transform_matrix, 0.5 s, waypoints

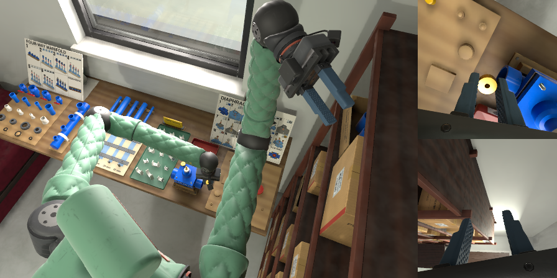R 423 -305 1091, -63 -76 -13, 4 -19 98, 40. L 610 18 134, 1 0 -100, -33 95 0, 24. Base. Camera 46 -250 1482, 49 23 -84, 44 -90 1
right matrix: 0.773 0.036 -0.633 0.423 -0.616 -0.195 -0.763 -0.305 -0.151 0.980 -0.128 1.091; gripper: 0.040
left matrix: -0.946 -0.325 0.006 0.610 -0.325 0.946 -0.003 0.018 -0.005 -0.005 -1.000 0.134; gripper: 0.024
base: 0.000 0.000 0.000

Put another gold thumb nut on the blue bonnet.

right matrix: 0.774 0.036 -0.633 0.422 -0.615 -0.195 -0.764 -0.304 -0.151 0.980 -0.128 1.091
left matrix: -0.368 -0.930 -0.003 0.582 -0.930 0.368 -0.001 0.099 0.002 0.002 -1.000 0.160; gripper: 0.015
